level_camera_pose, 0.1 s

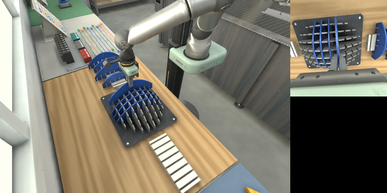R -84 517 560, 0 100 0, -50 0 86, 5. Base. Camera 674, -2 74 68, 100 2 0
R479629390500600500450500586005 B500500500

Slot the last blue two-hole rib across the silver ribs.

R479633390500600500450500587000
